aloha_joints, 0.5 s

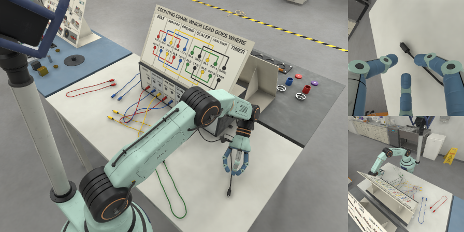R joints 12 54 68 156 -94 151, 420 -200 64, -71 -28 -64, 57 29 -77, 30, tips 0 -23 147, 20 12 146, -20 12 147. Torso joints 280. Base. Camera -130 -355 925, 52 46 -72, 66 -75 0
[0.203, 0.949, 1.193, 2.725, -1.642, 2.639, 0.21, 0.000, -0.023, 0.147, 0.020, 0.012, 0.146, -0.020, 0.012, 0.147, 0.280, 0.000, 0.000, 0.000]

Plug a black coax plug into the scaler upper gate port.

[0.196, 1.041, 1.102, 2.711, -1.722, 2.716, 0.21, 0.000, -0.023, 0.147, 0.020, 0.011, 0.146, -0.020, 0.011, 0.146, 0.280, 0.000, 0.000, 0.000]
